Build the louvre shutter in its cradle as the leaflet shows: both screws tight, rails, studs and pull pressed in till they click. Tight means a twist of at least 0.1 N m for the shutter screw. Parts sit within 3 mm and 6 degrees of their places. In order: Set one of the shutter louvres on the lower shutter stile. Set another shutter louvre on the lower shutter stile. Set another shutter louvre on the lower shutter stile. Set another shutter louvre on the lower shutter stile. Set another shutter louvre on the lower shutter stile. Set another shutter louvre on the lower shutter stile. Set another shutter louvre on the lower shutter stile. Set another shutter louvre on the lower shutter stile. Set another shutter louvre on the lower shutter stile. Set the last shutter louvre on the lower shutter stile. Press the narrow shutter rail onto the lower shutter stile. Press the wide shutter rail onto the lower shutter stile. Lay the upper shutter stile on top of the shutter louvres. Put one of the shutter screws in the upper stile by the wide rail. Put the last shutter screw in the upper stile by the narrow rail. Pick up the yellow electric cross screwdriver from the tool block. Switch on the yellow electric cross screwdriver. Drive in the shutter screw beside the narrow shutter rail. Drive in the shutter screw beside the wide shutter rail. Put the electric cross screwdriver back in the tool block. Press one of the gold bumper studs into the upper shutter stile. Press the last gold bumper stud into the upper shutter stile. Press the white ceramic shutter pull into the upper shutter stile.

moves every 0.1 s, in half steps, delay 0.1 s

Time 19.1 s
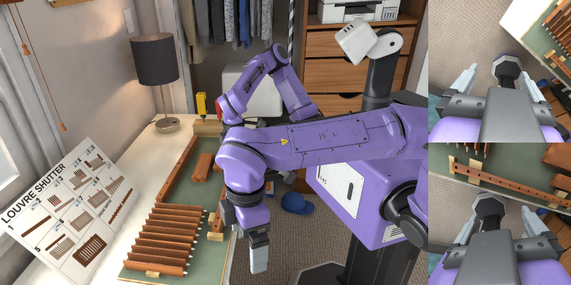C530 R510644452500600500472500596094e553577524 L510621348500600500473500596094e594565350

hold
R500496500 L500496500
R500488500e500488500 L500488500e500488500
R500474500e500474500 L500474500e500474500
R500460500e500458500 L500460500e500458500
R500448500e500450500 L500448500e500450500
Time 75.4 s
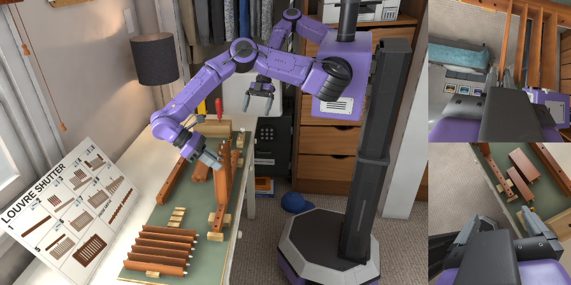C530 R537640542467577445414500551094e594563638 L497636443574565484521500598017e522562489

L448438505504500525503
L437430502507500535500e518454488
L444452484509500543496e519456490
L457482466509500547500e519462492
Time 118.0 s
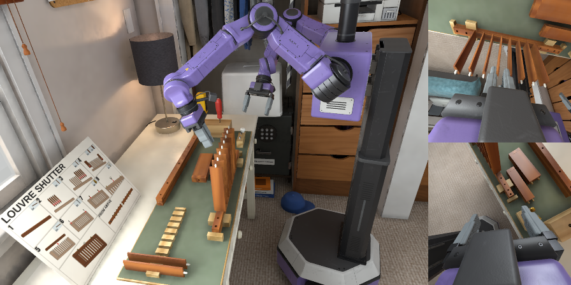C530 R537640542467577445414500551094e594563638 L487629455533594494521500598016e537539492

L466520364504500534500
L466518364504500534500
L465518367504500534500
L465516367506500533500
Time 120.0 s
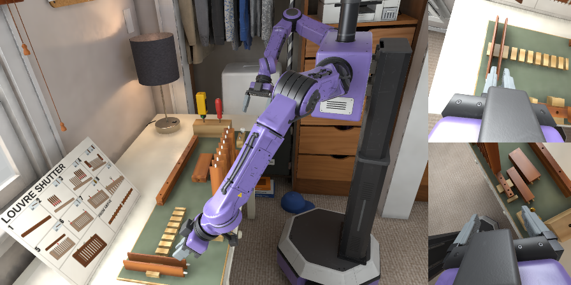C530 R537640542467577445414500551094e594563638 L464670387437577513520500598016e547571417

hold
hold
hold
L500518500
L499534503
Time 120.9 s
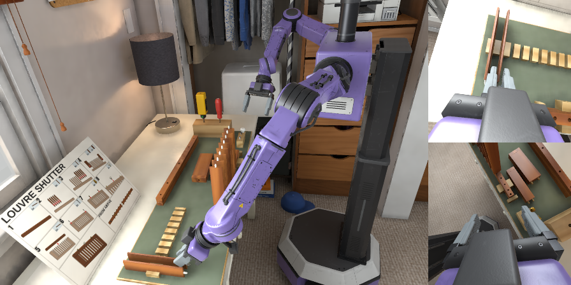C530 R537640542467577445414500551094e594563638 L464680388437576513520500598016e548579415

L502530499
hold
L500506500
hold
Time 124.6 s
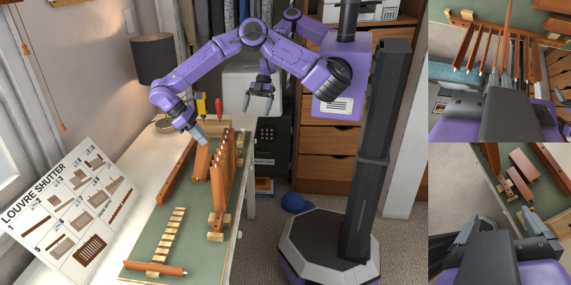C530 R537640542467577445414500551094e594563638 L488628472559580487521501598008e530549496

L534500636496500475500e505522543
L534500636496498475500e501524536
L535500633496498475500e499526532
L543504615497500477500
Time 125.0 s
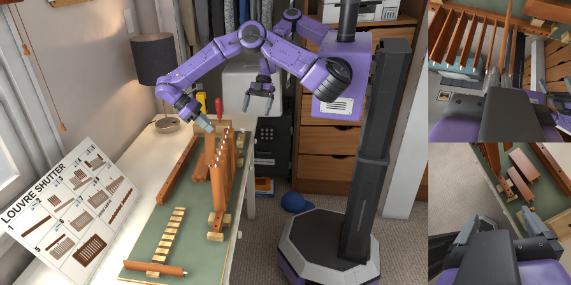C530 R537640542467577445414500551094e594563638 L493628494569571485521501598008e531553502

L552508590498500483500
L564514552498500488500
L569518520
L569518497
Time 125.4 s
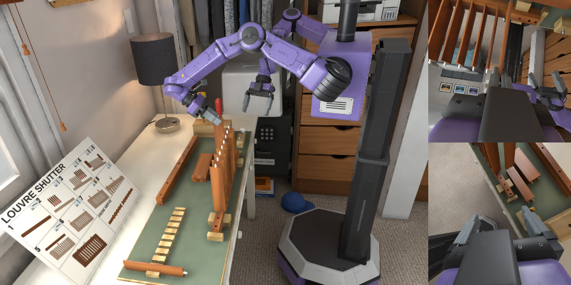C530 R537640542467577445414500551094e594563638 L502630506575564484521501598008e533552508

L560516489
L540510490
hold
L506502499
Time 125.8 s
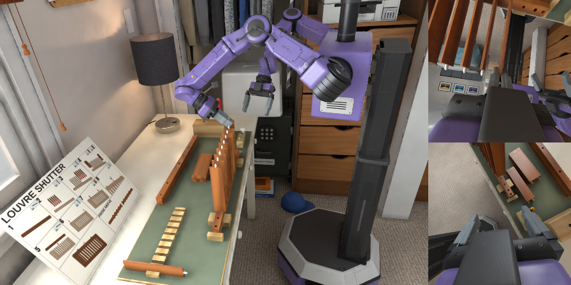C530 R537640542467577445414500551094e594563638 L510632504575564484521500598008e538549510

hold
hold
hold
L504502498501500502500
L505506497
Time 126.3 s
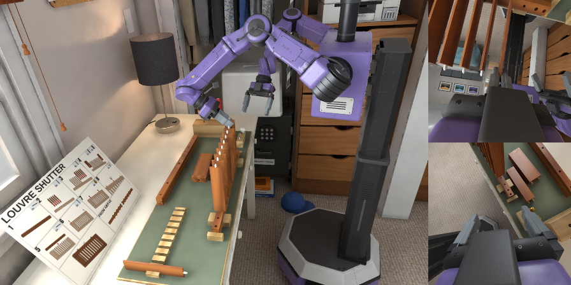C530 R537640542467577445414500551094e594563638 L510632504575564484521500598008e538549510

L504510498
L502512499501500502500
L501514502
L500512500
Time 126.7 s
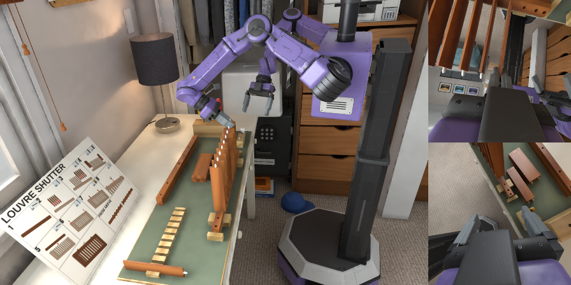C530 R537640542467577445414500551094e594563638 L511634504574565484521500598008e538549511

hold
L500504500
hold
hold
hold
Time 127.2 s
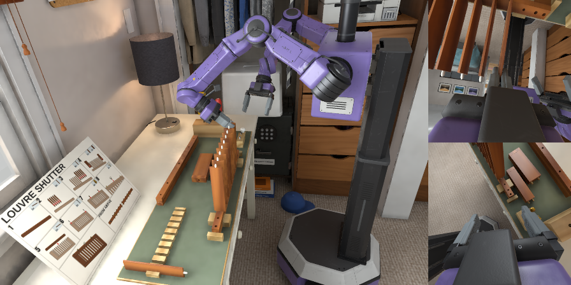C530 R537640542467577445414500551094e594563638 L511635504574565484521500598008e538550511

L500506500
L500510500500500500514
L500510500500500500508
L500506500
hold
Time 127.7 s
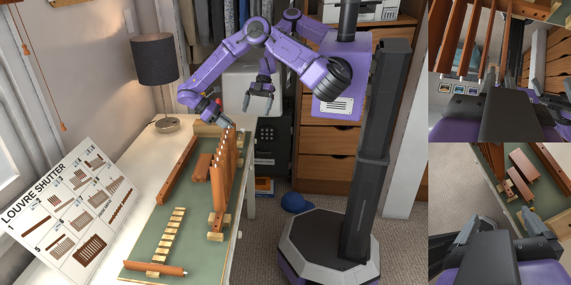C530 R537640542467577445414500551094e594563638 L511637504574565484521500598016e537550511

L498498501
L486480503501500506500
L469458505503500514500
L446434501504500525500
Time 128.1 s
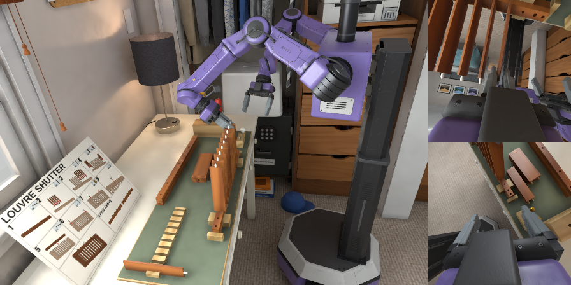C530 R537640542467577445414500551094e594563638 L509634505572567485521500598016e538549511

L433424488505500531500
L434444449506500533500
L447474408508500532500
L458502378507500530500e505476470
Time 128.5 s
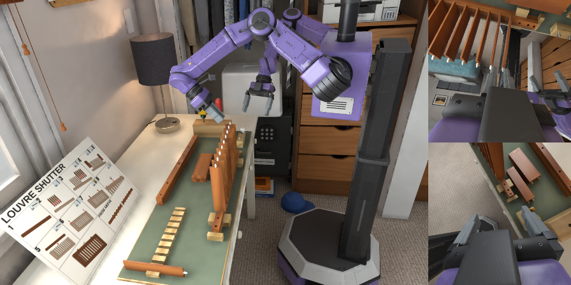C530 R537640543467577445414500551094e594563638 L498625496558581488521500598016e540542507

L463514366507500530500e500480470
L466518364504500529500e496486466
L466516364504500529500e492486459
L466516364504500529500e488488452
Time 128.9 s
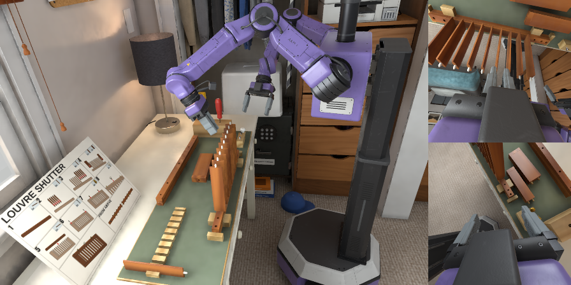C530 R537640542467577445414500551094e594563638 L493627477545589491520500598016e540540501

L466516364504502529500e485490447
L465518362504502529500e482492441
L465518362505502531500e481496435
L465516362505500531500
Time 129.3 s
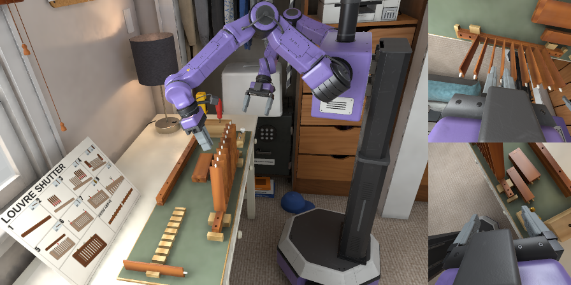C530 R537640542467577445414500551094e594563638 L487630454530595494521500598016e537538491

L466516364505500531500
L466514364504500529500
L466516364504500529500
L465516362504500529500e488514405
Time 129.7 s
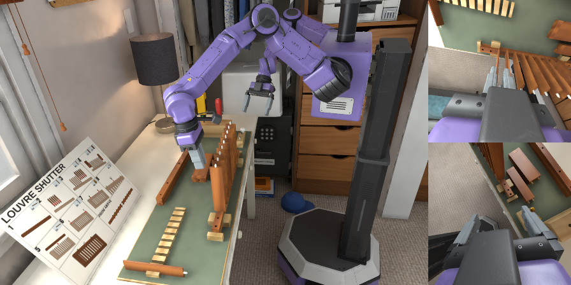C530 R537640542467577445414500551094e594563638 L481633429512599498520500598016e534539476

L464516363505500531500e490520401
L464514363505500531500
L464518365505500531500
L463530370505500536500
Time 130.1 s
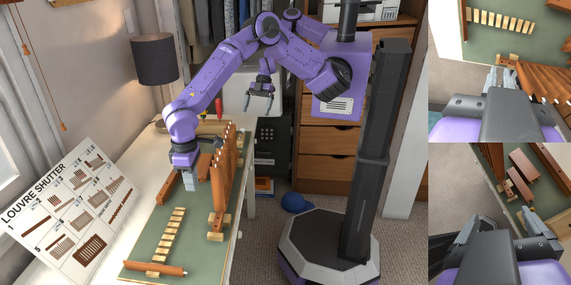C530 R537640542467577445414500551094e594563638 L475635407495600501521500598016e533542459

L462548377507500539500
L463566395508498545500
L466582414510498549500
L468594435508498550500
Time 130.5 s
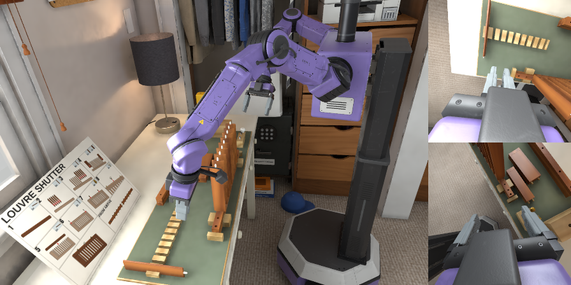C530 R537640542467577445414500551094e594563638 L469646390471596507520499598016e536551440

L471602450508500550500
L472606460508500550500e541586406
L473604467508498550500e546600408
L479588473506498542500
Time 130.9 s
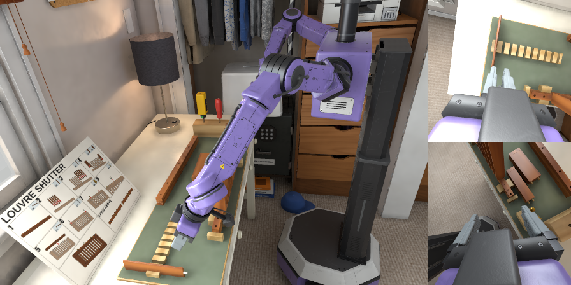C530 R537640542467577445414500551094e594563638 L465661383449586511521500598016e542564423

L483568480506498533500
L489540488504498520500
hold
hold
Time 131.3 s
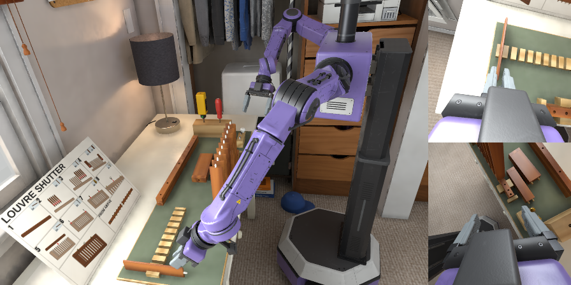C530 R537640542467577445414500551094e594563638 L463670381438577513520500598016e547575416

L498500501499500503500
L500500500
hold
hold
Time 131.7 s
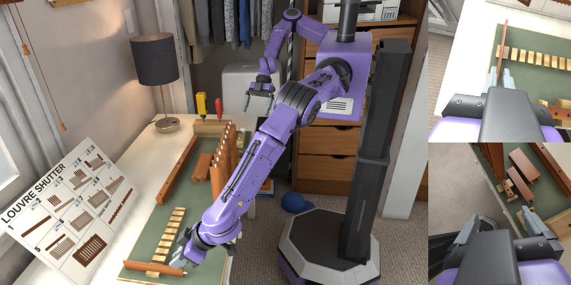C530 R537640542467577445414500551094e594563638 L463670381437576513520500598016e548576416

L498516501
L499534503
L498548501
L498552501
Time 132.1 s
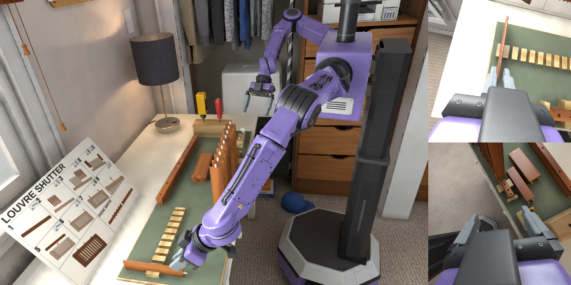C530 R537640542467577445414500551094e594563638 L462675381437576513520500598016e548580415

L499548498
L502542499
L501528497
L501514497
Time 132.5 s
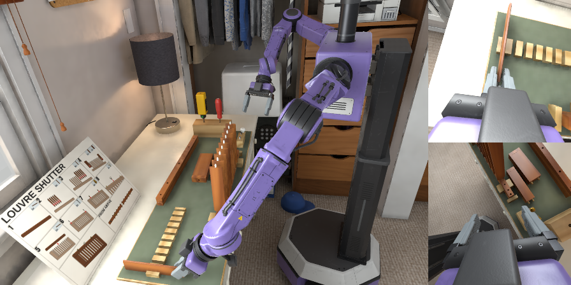C530 R537640542467577445414500551094e594563638 L462682381437577513520500598016e550588413

hold
hold
hold
L501500502502500499484
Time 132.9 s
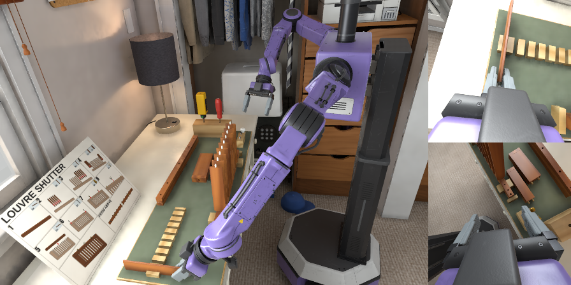C530 R537640542467577445414500551094e594563638 L462683381437576513520500598015e551589413

hold
hold
hold
L500498500
L499484503
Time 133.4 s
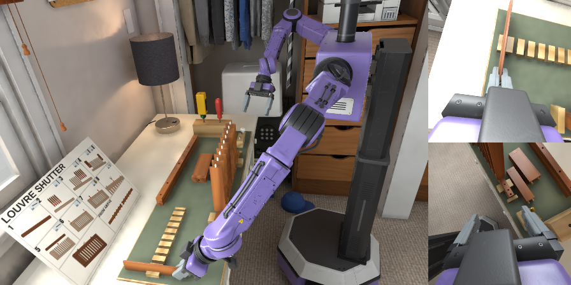C530 R537640542467577445414500551094e594563638 L462683381437577513520499598008e551589413

L499466503
L500446504498500496500
L506424515496500484500
L513408529494500472500
